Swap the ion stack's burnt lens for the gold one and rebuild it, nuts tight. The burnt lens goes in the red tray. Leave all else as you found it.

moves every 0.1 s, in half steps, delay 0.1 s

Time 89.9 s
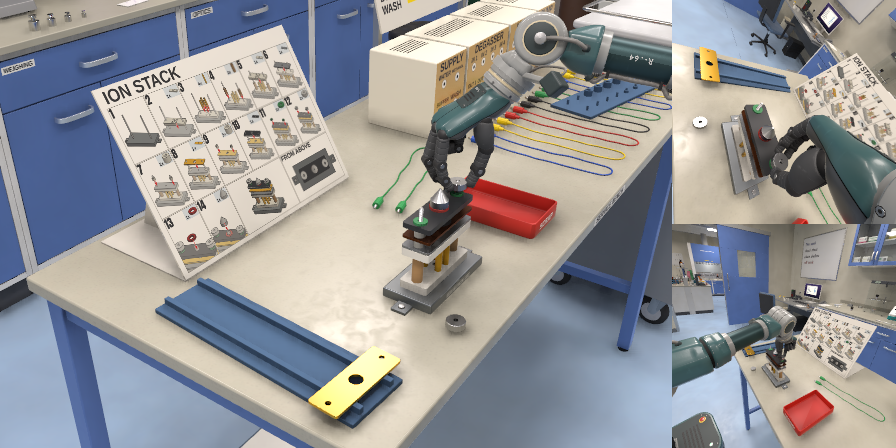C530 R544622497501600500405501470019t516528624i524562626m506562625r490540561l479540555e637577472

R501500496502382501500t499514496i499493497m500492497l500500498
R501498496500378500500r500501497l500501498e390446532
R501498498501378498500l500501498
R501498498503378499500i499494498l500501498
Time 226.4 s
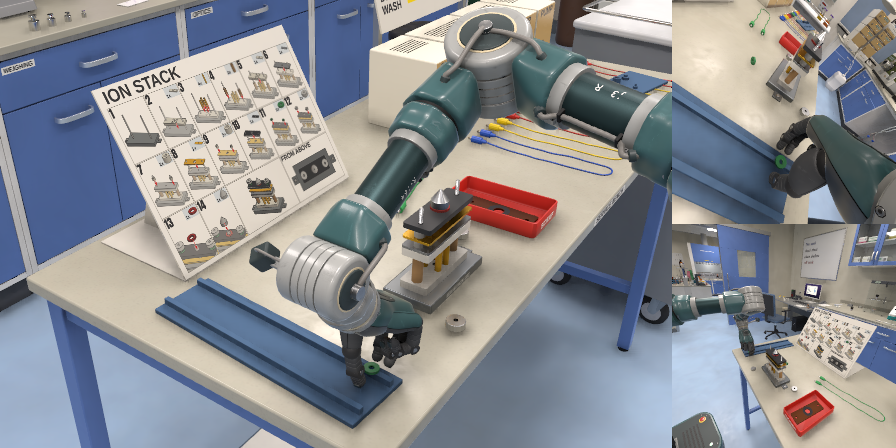C530 R511652431502600502563497577033t515522624i524570626m506571625r490540566l479539559e544565460

hold
Rt500501500
Rt500504500i500495500m500495500
hold
Rt500504500i500494500m500495500
Rt500504500i500494500m500495500
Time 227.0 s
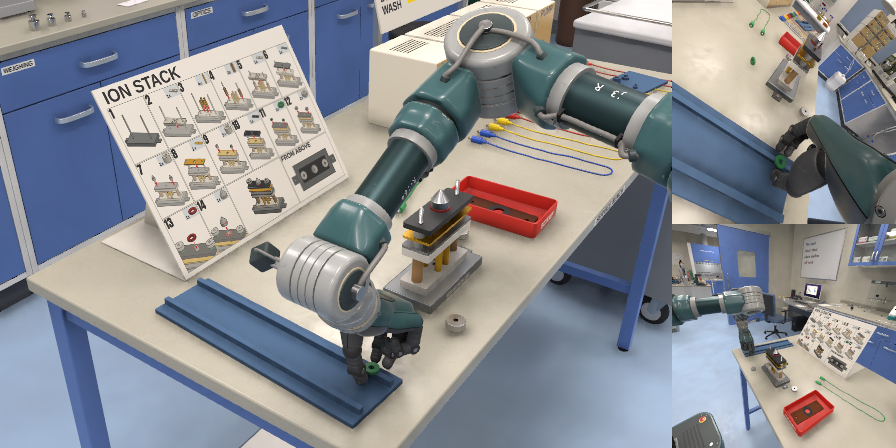C530 R511652431502600502563497577024t515527624i524565626m506566625r490540566l479539559e544565460

Rt500504500i500494500m500495500
Rt500504500i500494500m500495500
Rt500504500i500495500m500495500
Rt500499500i500499500m500498500
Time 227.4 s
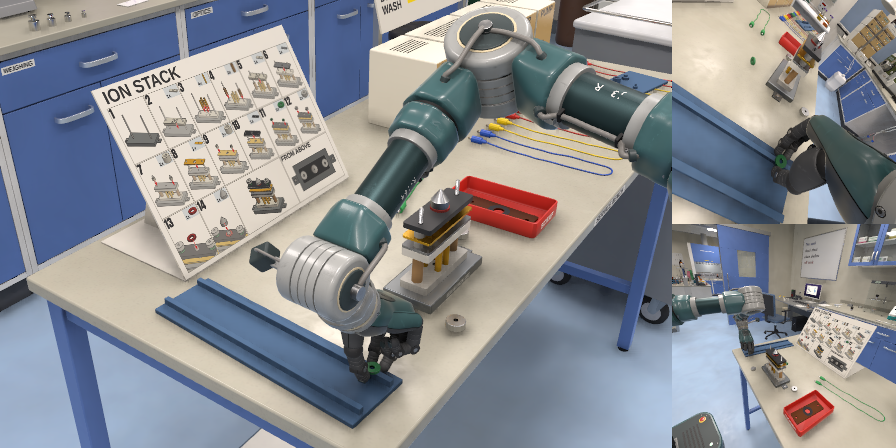C530 R511652431502600502563497577014t515530624i524558626m506560626r490540566l479539559e544565460

Rt500504499i499498499m500499499
Rt501509497i499496498m500498498r500500497l500500498
R501496496t501511497m500497498l501500497
R501492496i499495498m500496498r500500497e502490501
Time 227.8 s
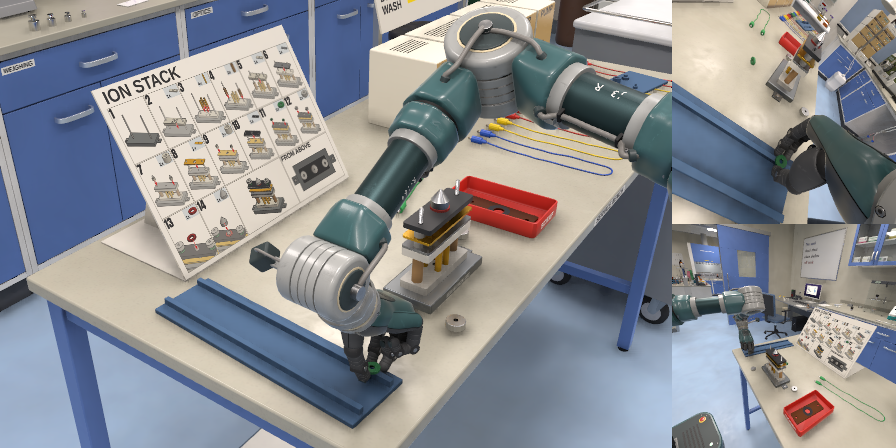C530 R511651431502600502563497577012t516532624i524558625m506560625r490540564l479539558e544565460

R501486498r500500497l501501497e501486498
R501482498r500500497
R501482498r500500497l500500498
Rm500496499r500500497l500500498
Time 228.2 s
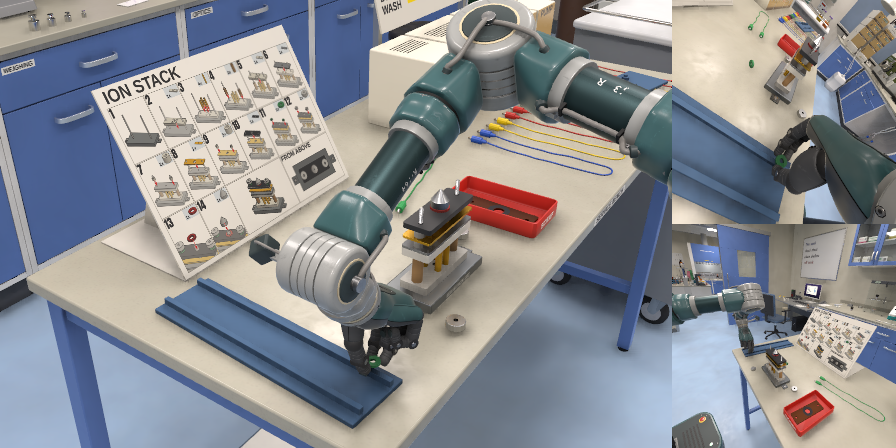C530 R511648431502600502563497577012t515532624i524558625m506560625r490540560l479540554e545562460

hold
Rt500509498r500501498l500501498
hold
R501488496500498500500
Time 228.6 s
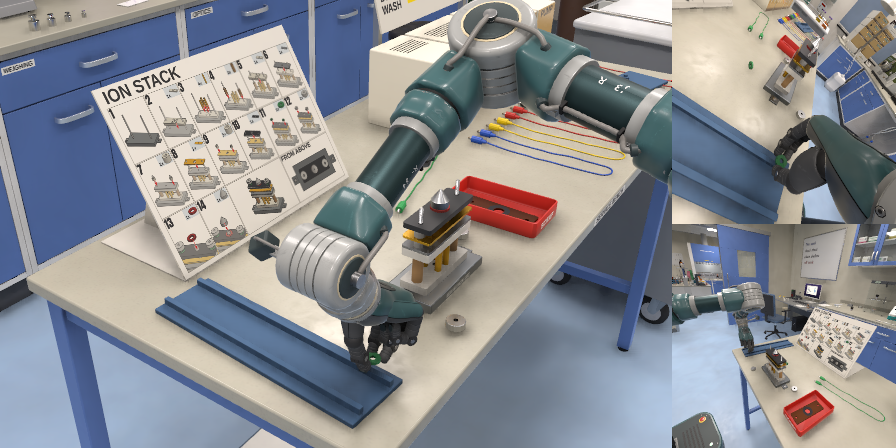C530 R511648431502600502563497577012t515532624i524558625m506560625r490541558l479541552e545562460

R501466496500492500500r499501499l500501499
R503442499500488500500
R503422499500484500500e520438498
R503410499502480501500r500501499e524420491
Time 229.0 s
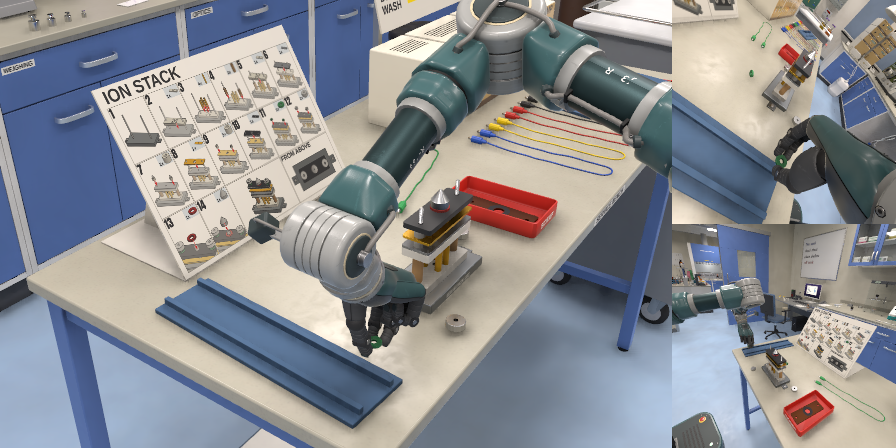C530 R511637431502600502557498582012t515532624i524558625m506560625r490542557l478542551e548554460

R501404496502478501500e529422491
R505410504501474498500e539422492
R511422518501466498500e554432503
R518442536500454500500e572458524
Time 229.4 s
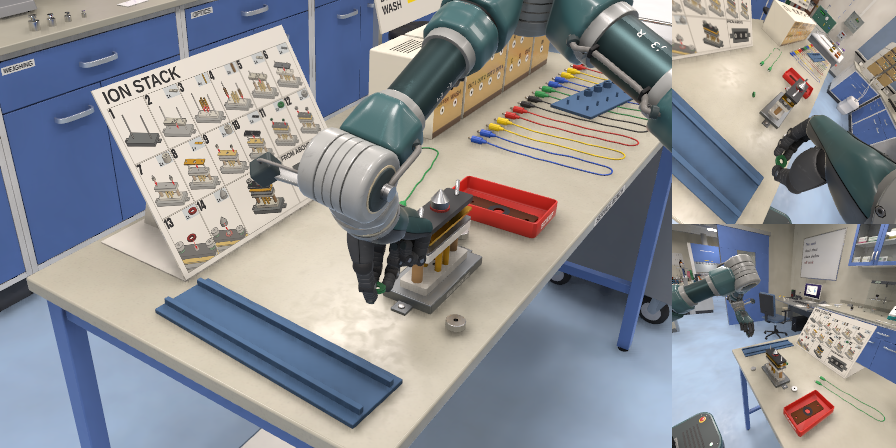C530 R512618433501600503539497592012t515532624i524558625m506560625r490542556l478542551e556538459

R523462552500444500500
R529480569500432500500e617518565
R536492586502420501500
R540500594502414501500
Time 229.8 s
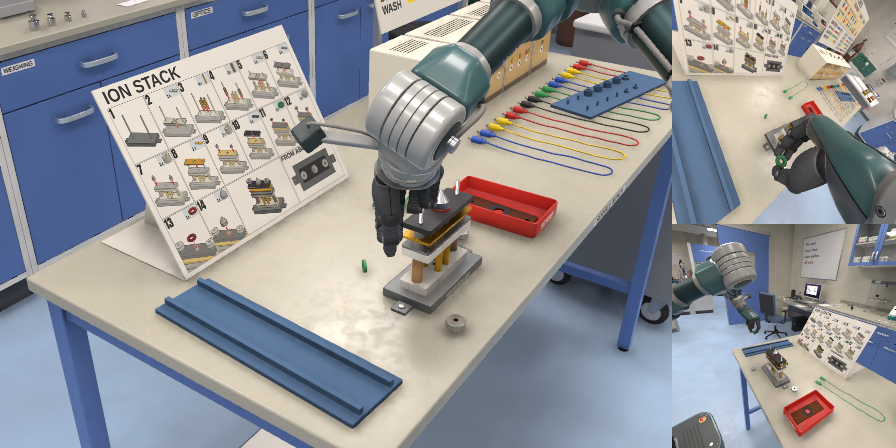C530 R518613448500600502491498600012t515532624i524558625m506560625r490542556l478542551e581540471

R539500589502416501500
R535500584502420501500
R531502576502426501500e665630505
R527504568503434503500t502509497m500495498e634620486
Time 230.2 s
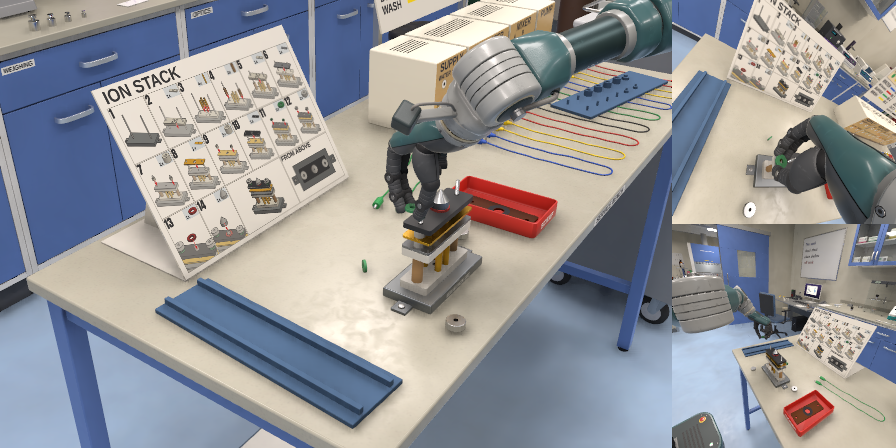C530 R525614466499600501438498578012t515532624i524558625m506560625r490542556l478542551e619562478

R523508556504452501500e592584483
R516510535502468501500
R508522515500484500500
R503526503
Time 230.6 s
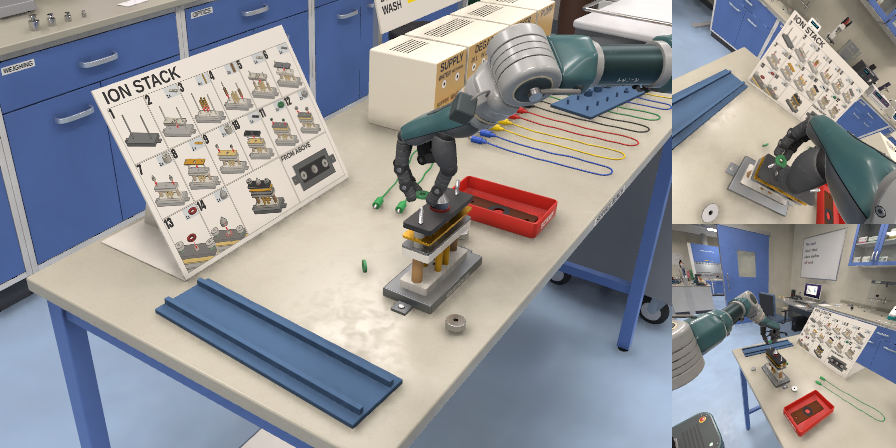C530 R529617475498600502419497559012t516532624i524558625m506559625r490542556l478542551e632574475

R502518501
hold
hold
hold
hold
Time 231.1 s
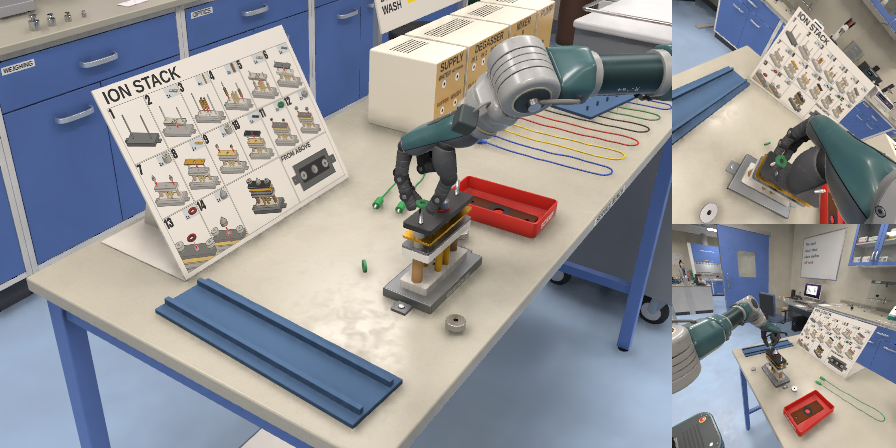C530 R529619476498600502419497559012t516532624i524558625m506559625r490542556l478542551e632574474

hold
R499498496500498500500
R499496496
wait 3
R501504496
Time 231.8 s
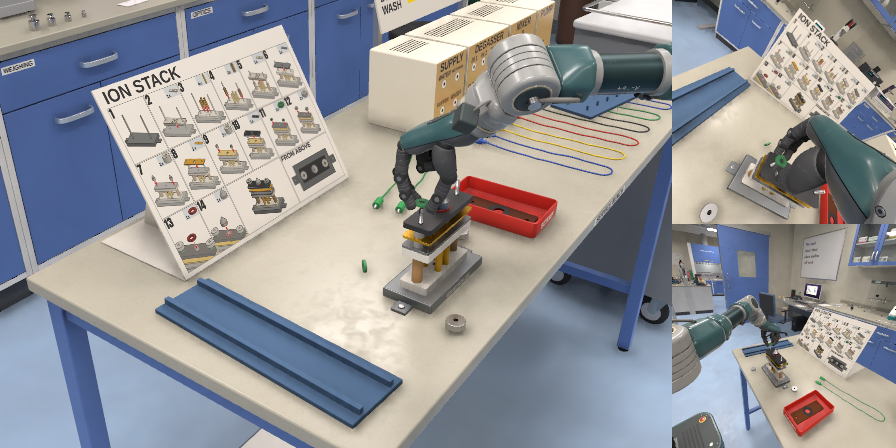C530 R529619475498600501419497558012t516532624i524558625m506559625r490542556l478542551e632574474

R501508496
R503510497
R501508498
hold
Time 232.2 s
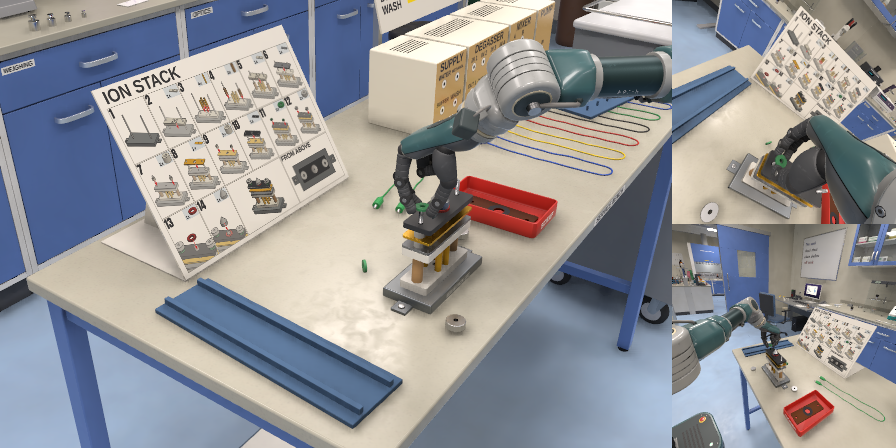C530 R529621476498600501419497559012t516532624i524558625m506559625r490542556l478542551e632575474

hold
hold
hold
R501506496t500509498i500496499
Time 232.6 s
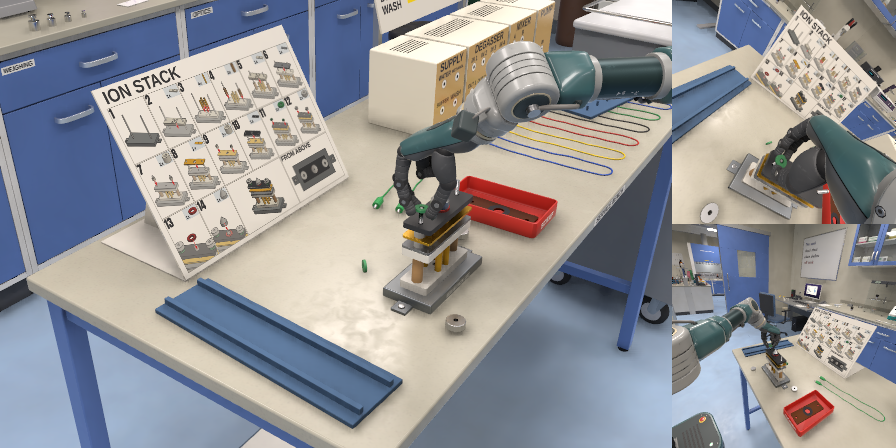C530 R529621476498600501419497559012t516532624i524558625m506559625r490542556l478542551e632575474

R501512496
R501514496
R501512496
hold
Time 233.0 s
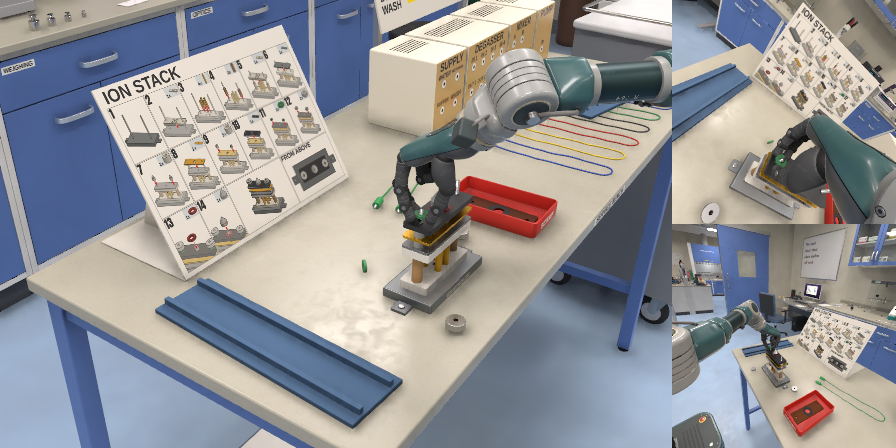C530 R529624475498600501419497559012t515532624i525558625m506559625r490542556l478542551e632575474

hold
hold
R501500498
Rt500504499i499498499m500497499
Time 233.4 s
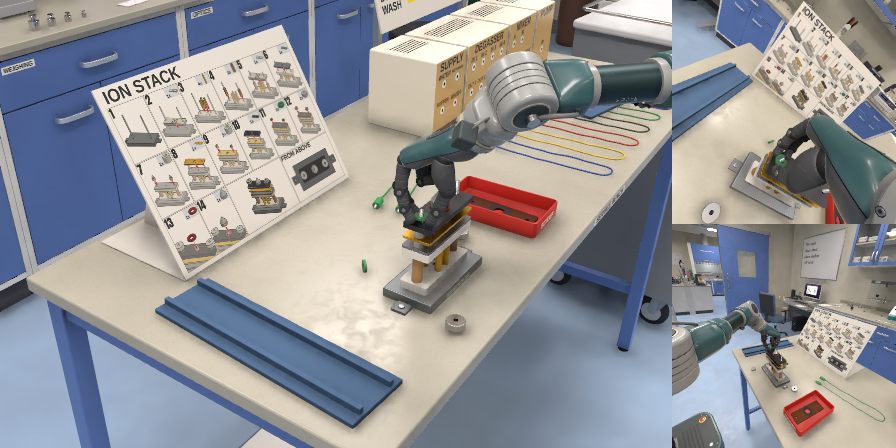C530 R529624475498600501419497558012t515532624i525558625m507559625r490542556l478542551e632575474

R501500498499500497500t500501500i500499500m500500501
R501498498497500495500t500499500i500501500m500501500
Rt500498500i500502500m500502500
Rt500498500i500502500m500502499
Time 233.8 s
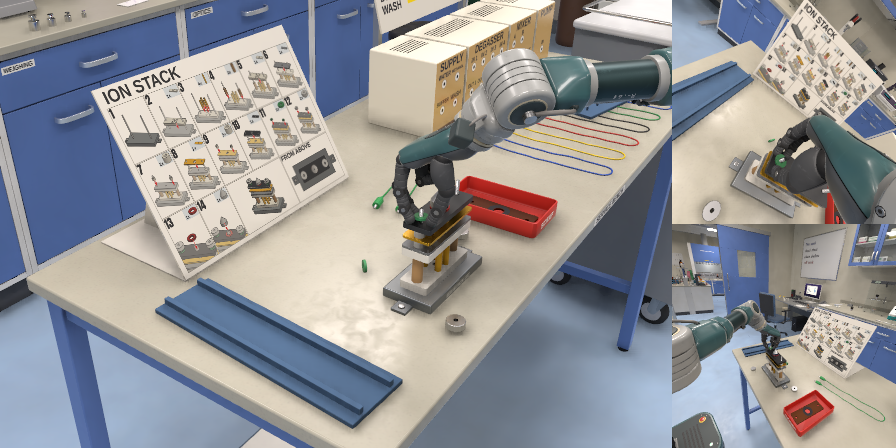C530 R529624476500600500419500558015t515530624i525559626m507561626r490542556l478542551e631574475

Rt500497500i500503500m500503500
R501488496t500493500i500508500m500506500r500500503l500499501
R501468496t500495500r500499504l501498505
R496450501500504500500t500498500i499505500r500497504l500499504
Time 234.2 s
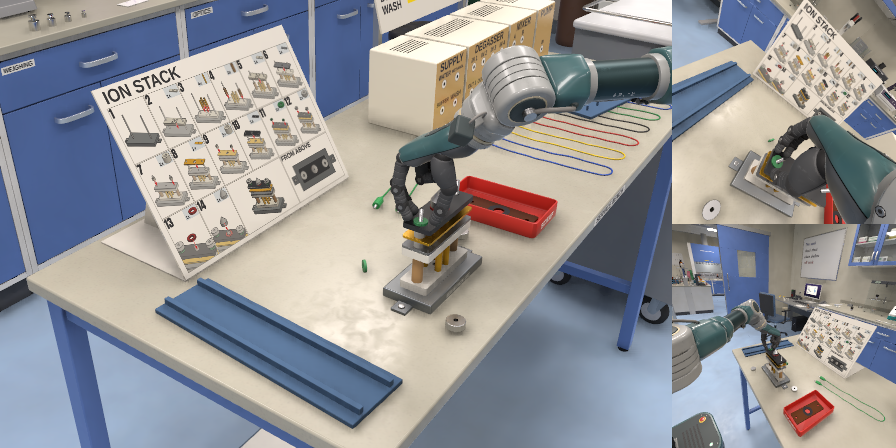C530 R529621475500600500419500559027t515525624i525566626m507567625r490542559l478540553e631574475

R489444507500510500500r500499505l500499503
R483452513500516500500m500501500r500499505l500500502
R477464518500520500500r500500504
R480478514500516500500l500500502
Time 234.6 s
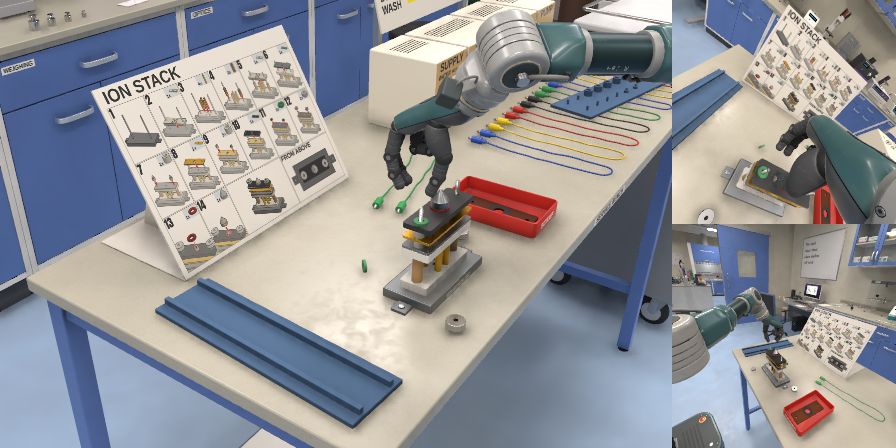C530 R526611479500600500426500567029t515525624i524568626m507568625r490540565l478540557e626569476

Rr500500501
R500496500502502501500r500500501l500500502
Rl501500501
R501498496l501500501
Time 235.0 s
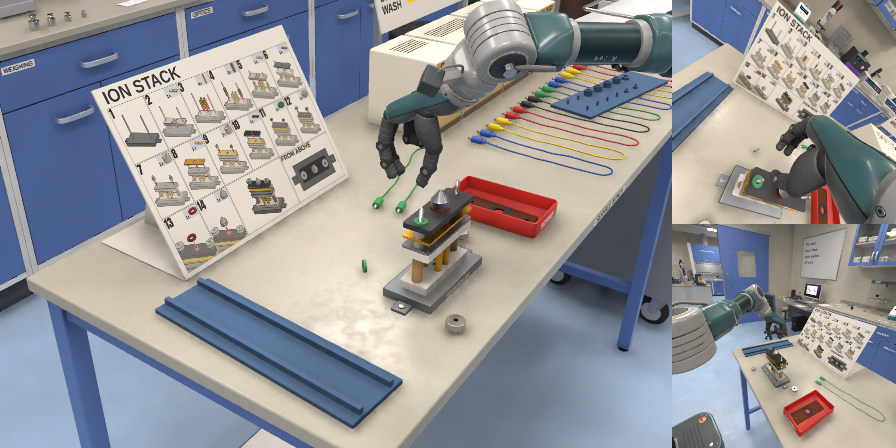C530 R525610480500600500428500569029t515525624i524568626m507568625r490540566l478540559e625568477

Rt500499500i500502500m500499500
Rt500491502i499511502m499491494
Rt500478502i496524502m498478477
Rt500469499i495531498m499478462
Rt500473497i494524496m499488461
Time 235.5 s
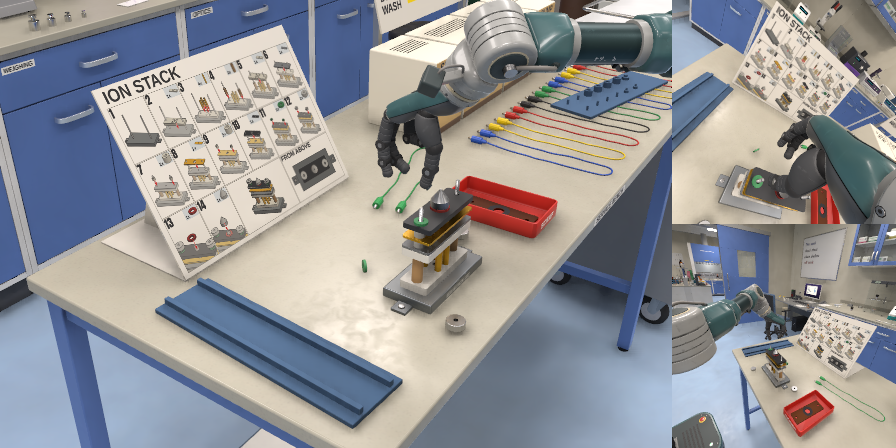C530 R525610480500600500428500569045t515509627i522587628m506550608r490540566l479540559e625568477

Rm501497476
Ri496504498m501500489
Rm501500496
Ri499501500
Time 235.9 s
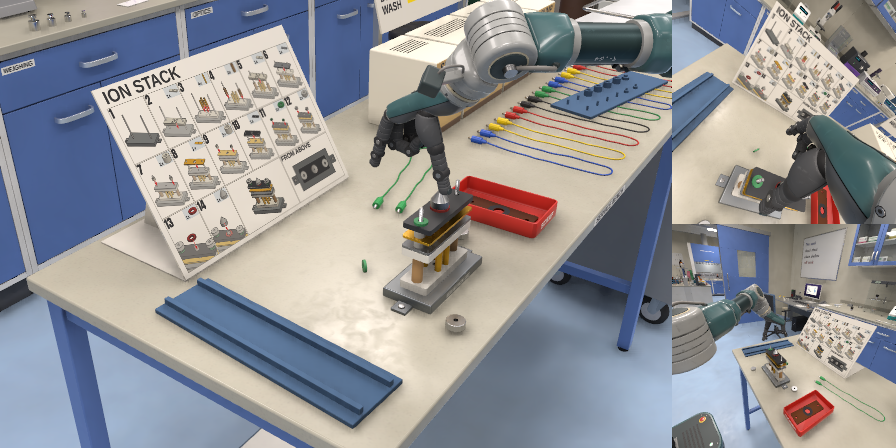C530 R525610480500600500428500569071t515488623i515605624m506544576r490540566l479540559e625568477

hold
hold
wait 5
R488500511500516500500t500510501i500489502
R475500523500534500500t500515501i500483502
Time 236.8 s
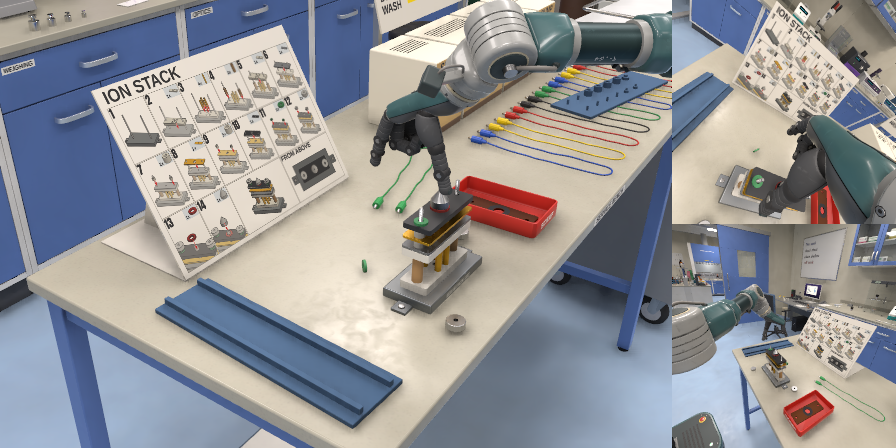C530 R524610480500600500429500570071t515488623i515605624m506544575r490540566l479540559e623567477

R467500529500542500500t500514501i500485501
R467502529500544500500t500512500i500489500
R469506528500542500500t500513500i500489500
R472514526500540500500t500513500i500488500
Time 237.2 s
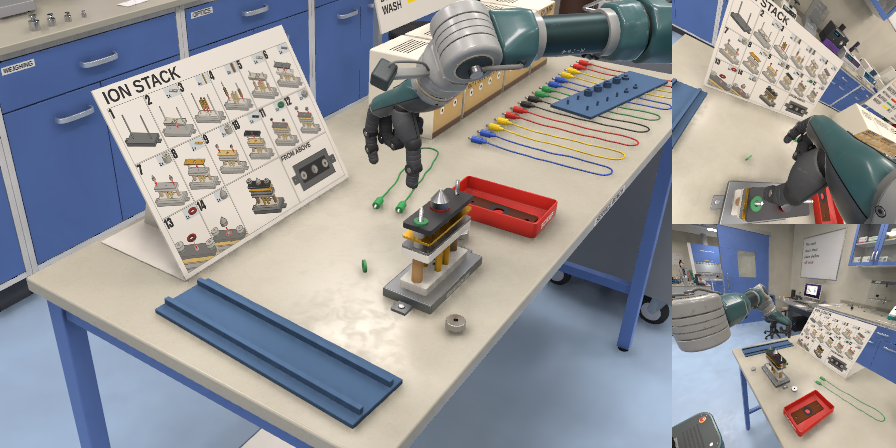C530 R517611487500600500453500588043t515507624i515585626m506544575r490540566l479540559e610560479

R476524521500534500500t500511500i500488500
R482534517502526501500t500509500i500495500
R489540509502516501500t500502500i500496500
R495544503500508500500t500502500e483500501
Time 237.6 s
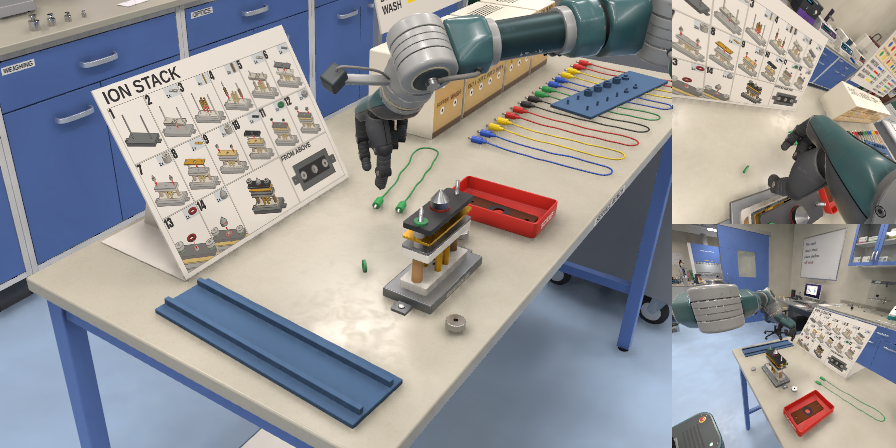C530 R513617492500600500474500597023t515521624i515574626m506544575r490540566l479540559e601558479

R500546500i500496499e491504501
R501544498t501507499i501492499m500500497r500500498l500500499
R501546496t500501500i499500500m499500500r500501500l500499500
R499546497i500503500m500500501r500500501
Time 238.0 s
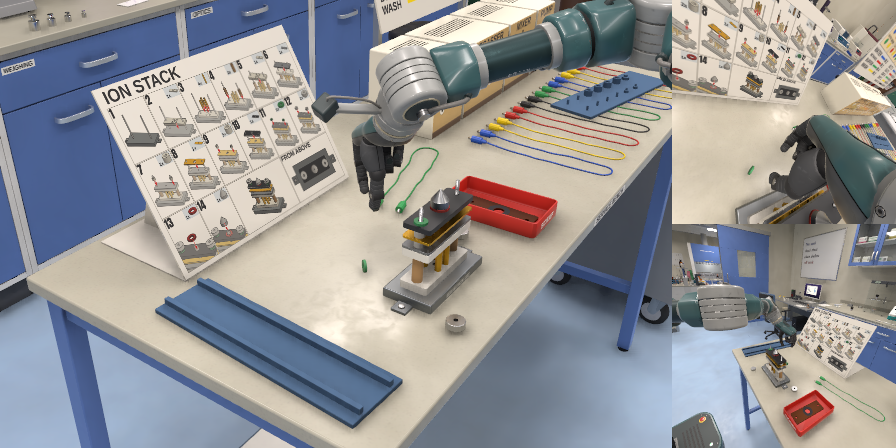C530 R512627492500600500476500597017t516524624i516567625m506544573r490540565l479540559e599560479

R501546498r500500501l500500501
R501544498i500501500e492530504
R501544496e492532504
R501540496
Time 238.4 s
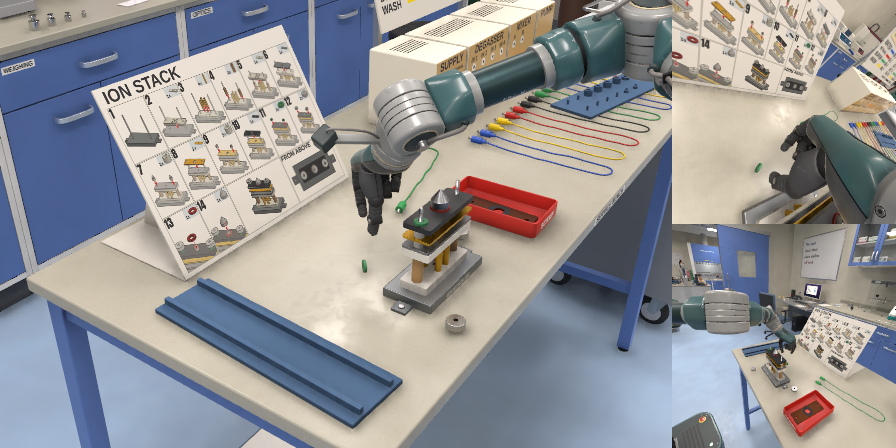C530 R512637492500600500476500597021t515522625i515571625m506544574r490540566l478539560e597565480

R501522498
R501506498
hold
hold
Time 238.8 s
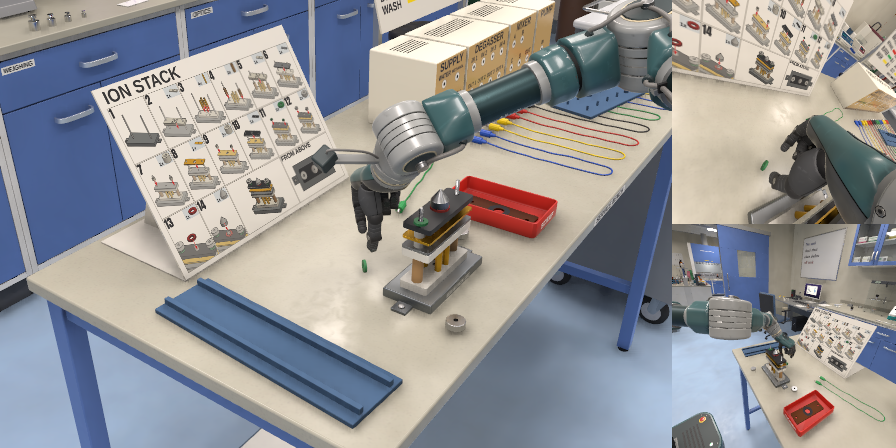C530 R512641492500600500476500597021t515522625i515571625m507544574r490540566l478539560e597566480

R497508497506502477500
R491518497511504455500
R484522492514504446500
R487522494515504444500
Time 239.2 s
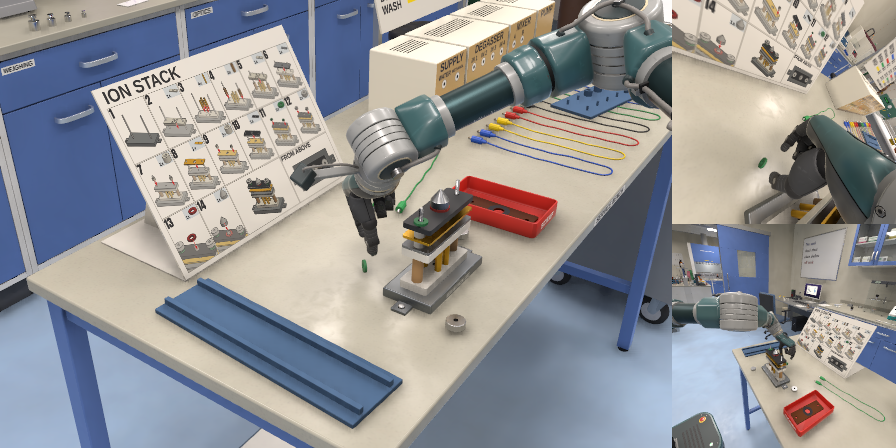C530 R511645492526597506478500598021t515522625i515571625m507544574r490540566l478539560e581564478

R491520495513502443500
R493524496512502447500
R496530494507502467500
R499534496
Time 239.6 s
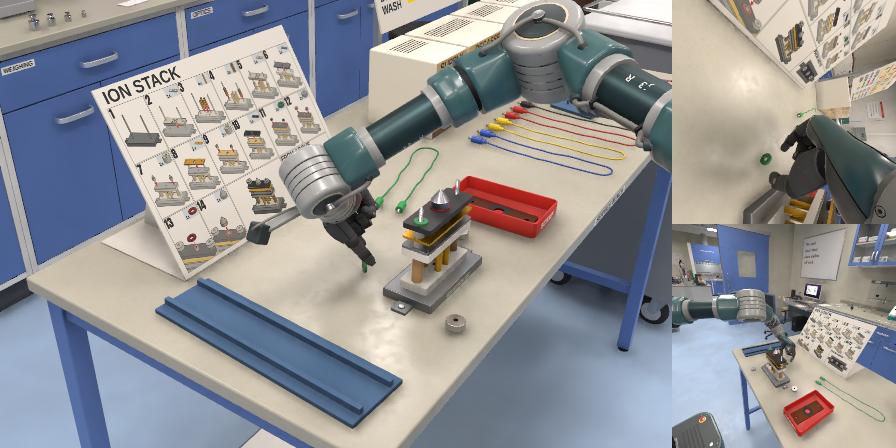C530 R511650492557581512480500598021t515522625i515571625m507544574r490540566l478539560e560567471

R503526499
R503518499
hold
hold
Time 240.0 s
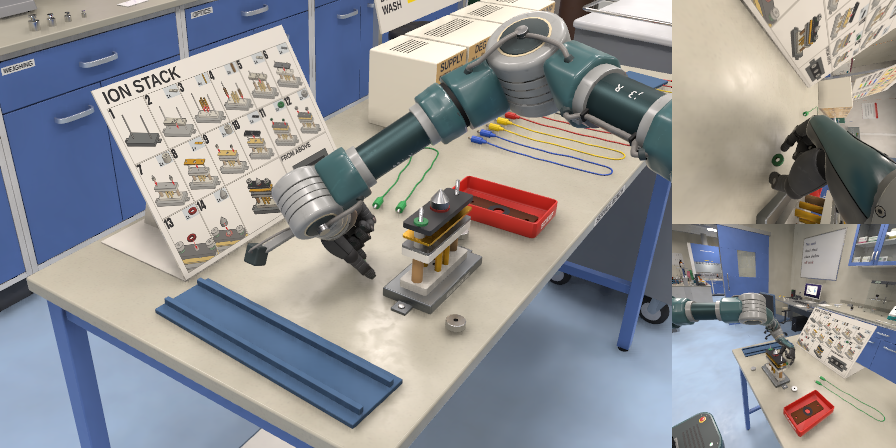C530 R511654492558581512480500598021t515522625i515571625m507544574r490540566l478539560e559570471

hold
hold
R501500498
R500502500
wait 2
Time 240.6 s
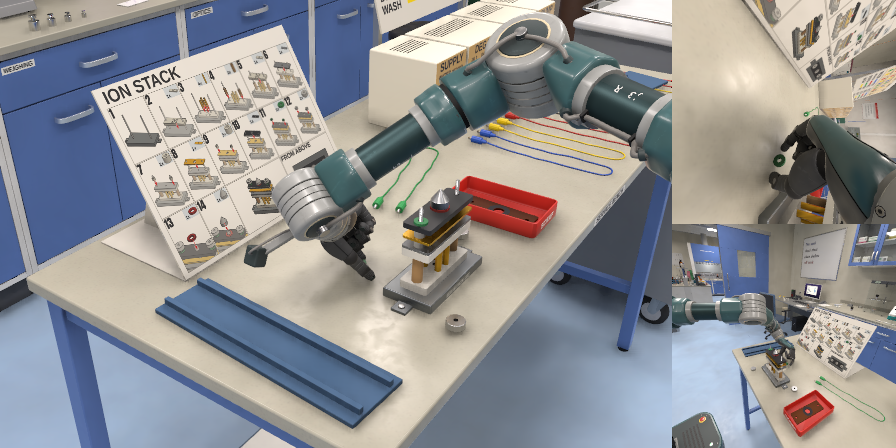C530 R511654492558581512480500598021t515522625i515571625m507544574r490540566l478539560e559570471

hold
Rt500507500i499495500
Rt500512500i500490500
Rt501513500i501489500
Rt501503499i501498499
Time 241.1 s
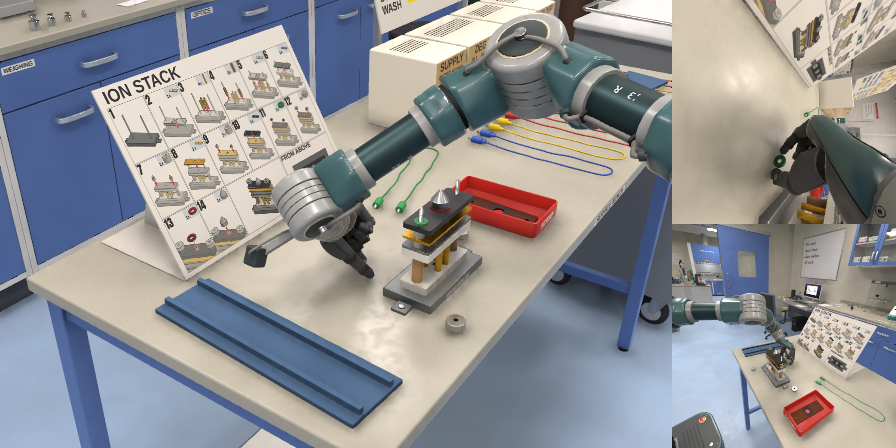C530 R511654492558581512480500598007t514531625i515563625m507544574r490540566l478539560e559570471

Rt501505498i501495498m500500498r500500498l501500498
Rt500503499i500496499m500500497r500500497
R501496496m500500497r500500497l500500497
R501490496m500500497r500500497
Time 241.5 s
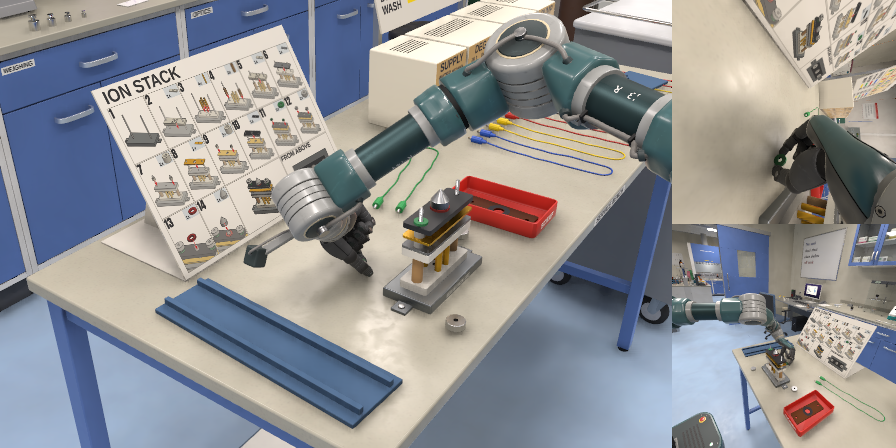C530 R511654492558581512480500598007t515532624i515562625m507544572r490540564l479539557e559570471

R501480498t501504499m500500497l500501498
R501472498t501505499r500501498
R501474496
hold
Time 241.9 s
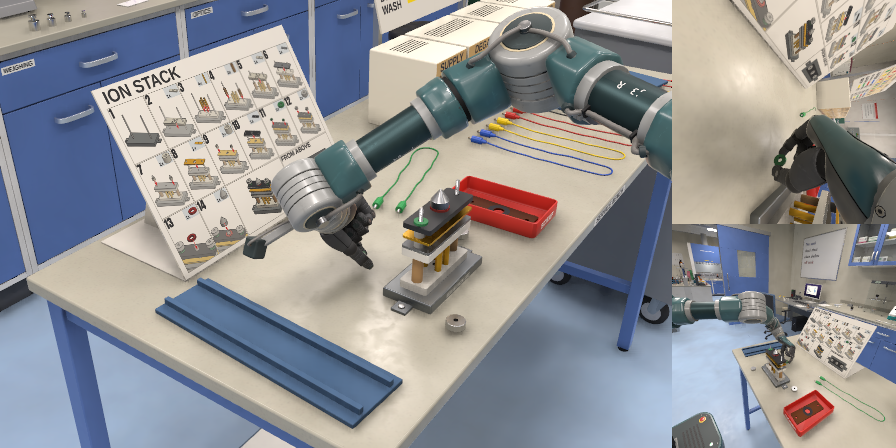C530 R511650492558581512480500598006t515532624i515562625m507544569r490541561l479540555e560568471

hold
hold
R501498498
R503492499501500503500
R503470497498500512500
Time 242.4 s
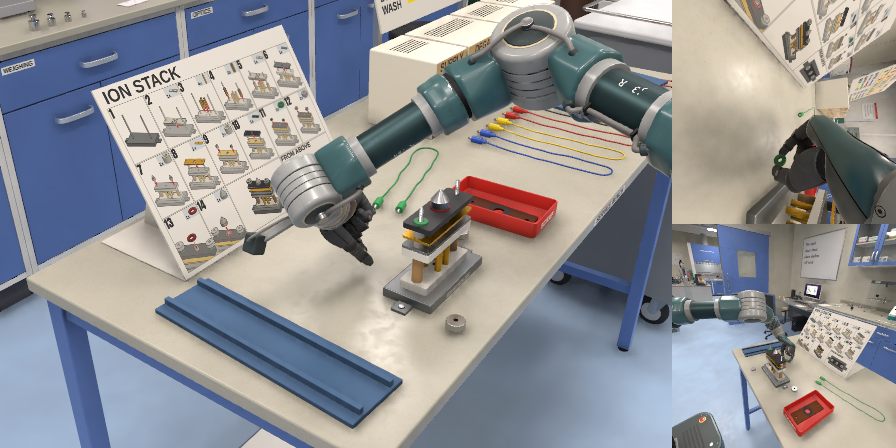C530 R511649492557581512480500598006t515532624i515562625m507544569r490541561l479540555e561567471

R505446497495500521500
R507432498495500526500
R509430499494500530500
R511426499492498535500e586468521
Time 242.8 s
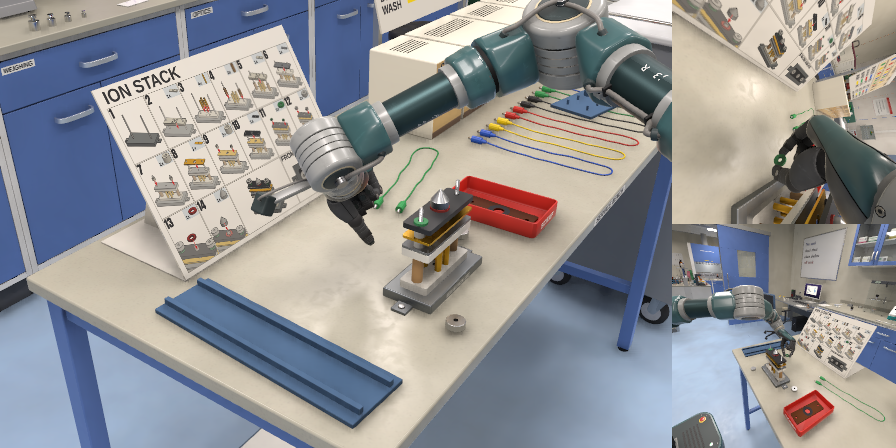C530 R511637492541591509480500598006t515532624i515562625m507544569r490541561l479540555e573561475

R515422501490494541500
R519420500489492545500
R521424501488492547500
R531438502486490546500t500504499i501495499m500500499
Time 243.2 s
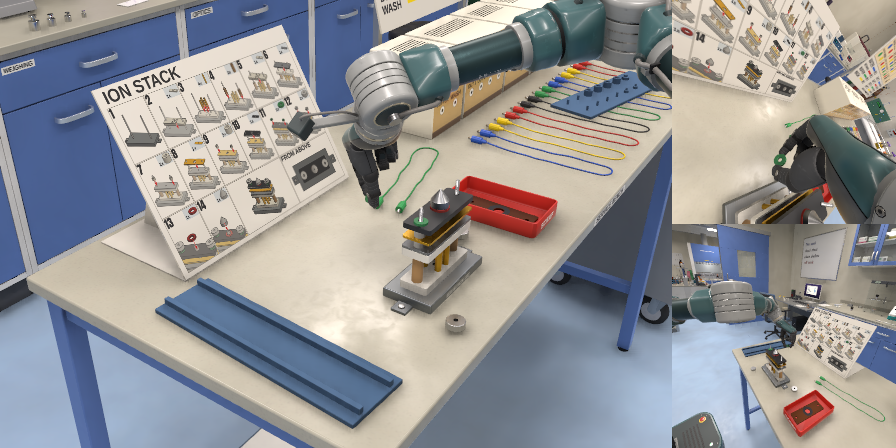C530 R513621493510599503475500597006t515532624i515562625m507544569r490541561l479540555e597558479

R539452503487488544500l500500499
R545458505487486544500
R549462506485486545500i500496499
R559478507481482549500
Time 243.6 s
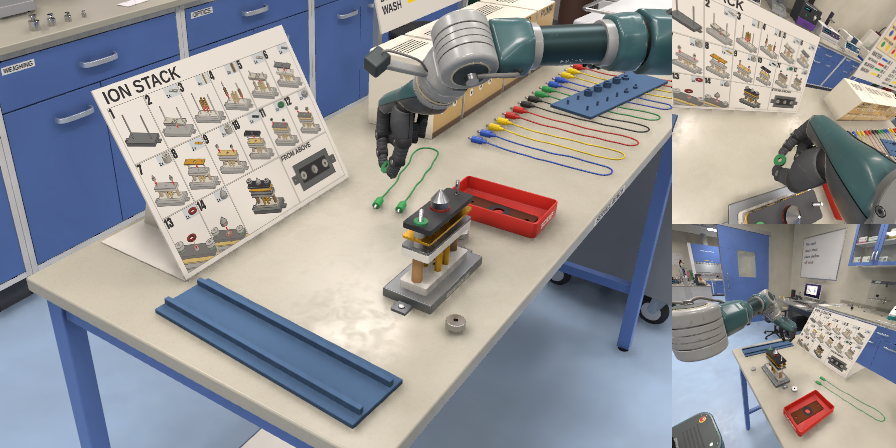C530 R521612494477597492466500594006t515532624i516562625m507544568r490541561l478540554e624569477

R569494509479480550500
R576502513474478550500
R574504512473478548500i501495499r500500499e602590423
R562508510477484543500t500505498i501494498m500500499
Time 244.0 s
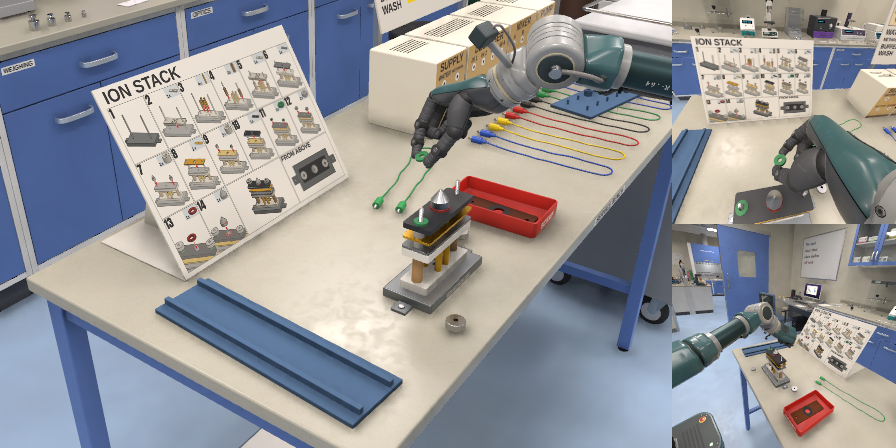C530 R535611496448580471452501588006t515532624i515562625m507544568r490541561l478540554e650588463

R548514508481488536500t500507498i501493498m500500498r500501498l500500499
R542520508482490530500t500506499i501494499
R540520507483492526500t500505499i500496499
R525526502490494516500m500500501r500500501l501500501
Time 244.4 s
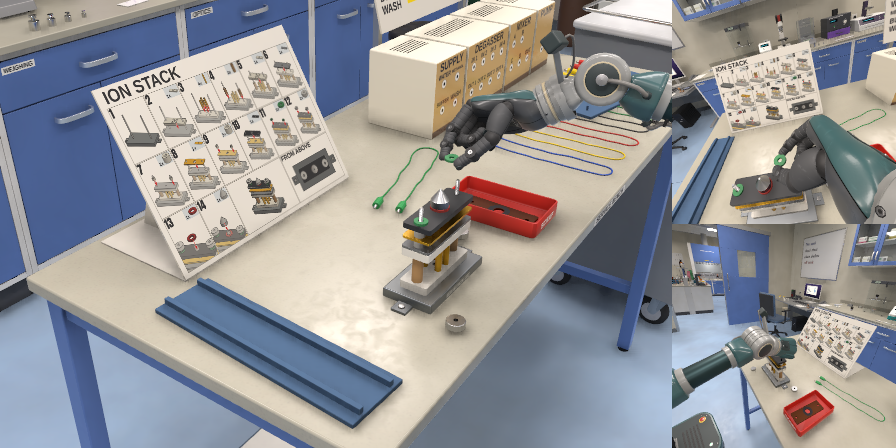C530 R544614497434561457446500584006t514532624i516562626m507544566r490542559l478540553e658599453

R509526499
R499518497
hold
hold
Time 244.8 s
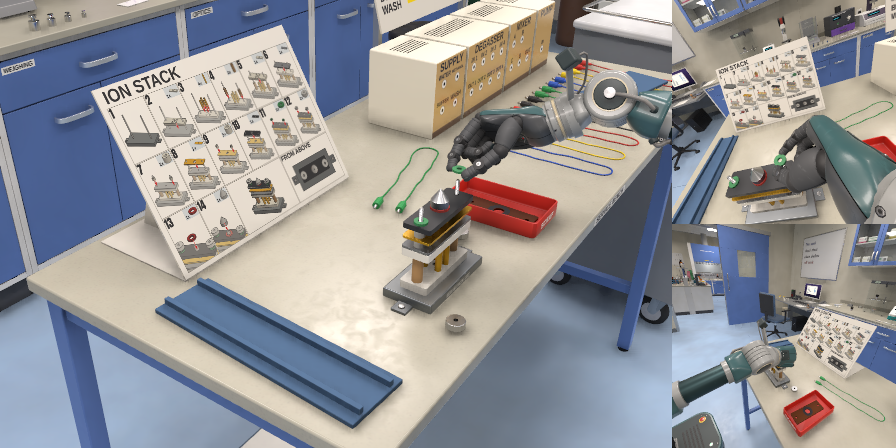C530 R545617497433559455445500583006t514532624i515562625m507544567r490542560l479540554e659601451

hold
R501502496
R503506497
R503510497
R503508499
R501506498
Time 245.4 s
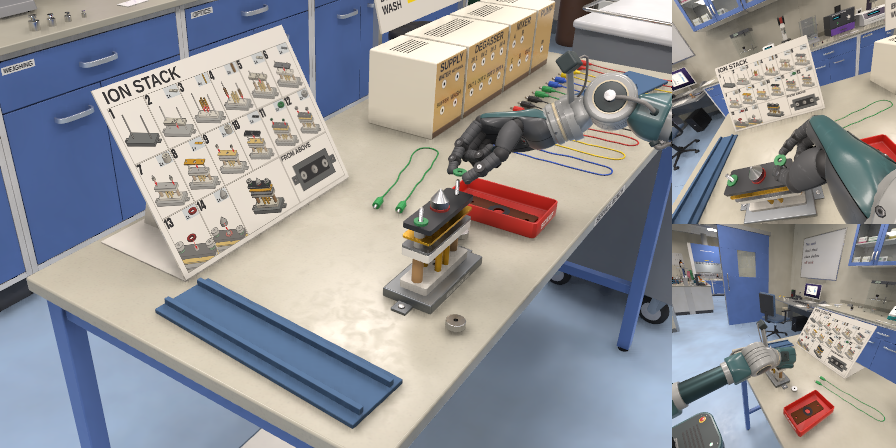C530 R546619497433559455445500583006t514532624i515562625m507544567r490542560l479540554e659601451

R501506498
R501506496
R499504496
R499502497
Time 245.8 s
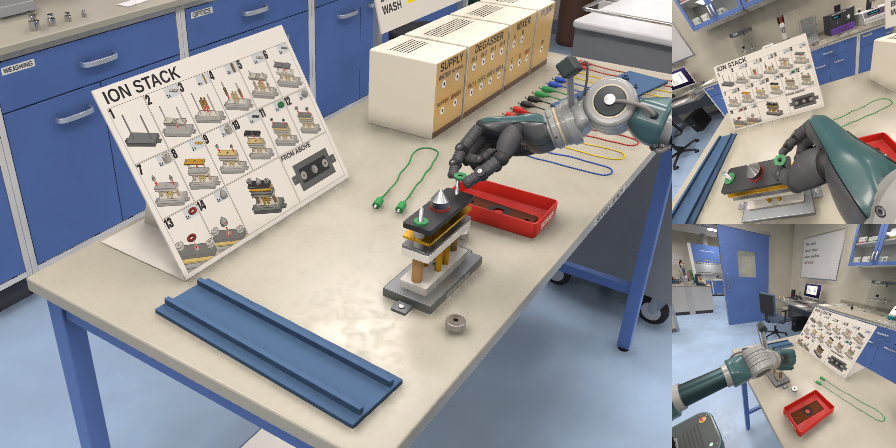C530 R546620497433559455445500583006t514532624i515562625m507544567r490542560l479540554e659602450

hold
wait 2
R499500497
R499504497
R499506497
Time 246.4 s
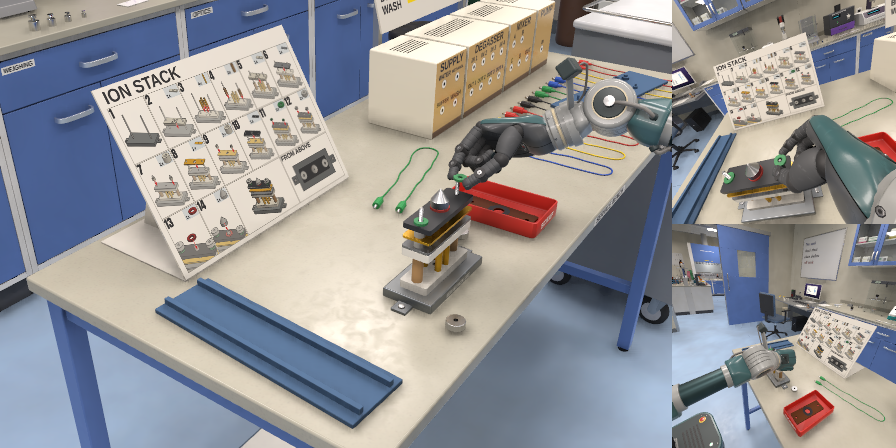C530 R546621497433559455445500583006t514532624i515562625m507544567r490542560l479540554e659602450

Re499510497
R501502498
Rt501502500
R499500496
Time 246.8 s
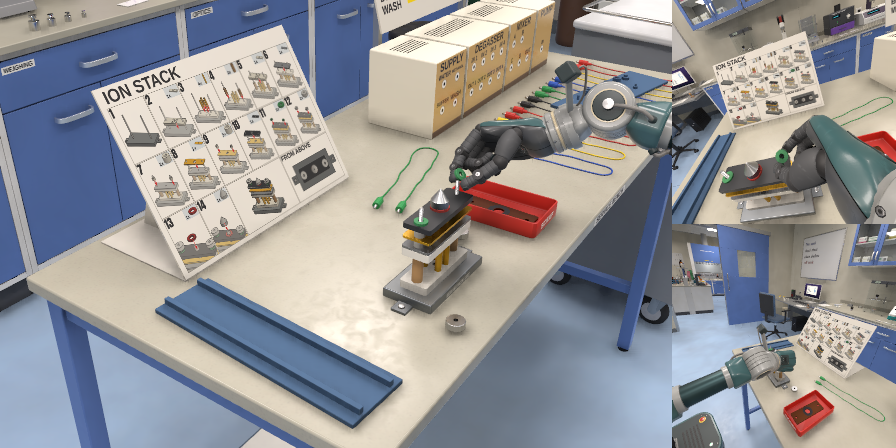C530 R546622497433559456445500583000t514537623i516558624m507544567r490542560l479540554e659603450

hold
Ri500499500
Rt500501500
Rt500502500i500498500
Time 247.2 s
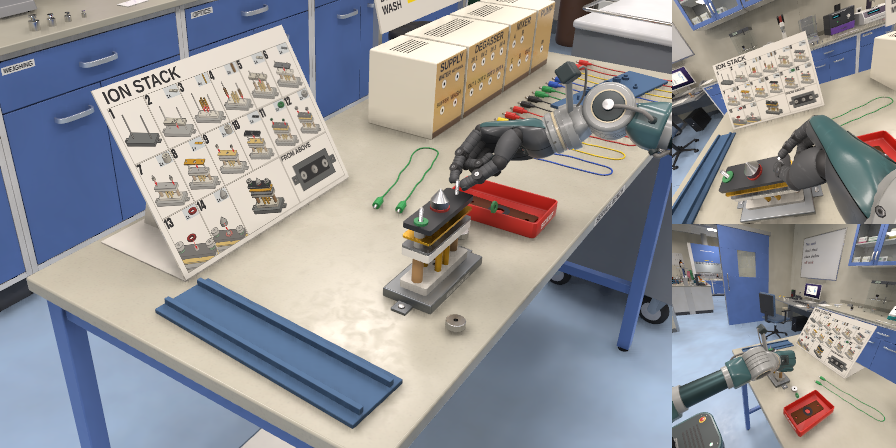C530 R546622497433559455445500583000t515537624i516558625m507544567r490542560l479540554e659603450

Rt500503499i500497499
Rt501503499i501495499m500500499r499500499l500500499
Rt500501499i500496499
Rt500499500i500498500
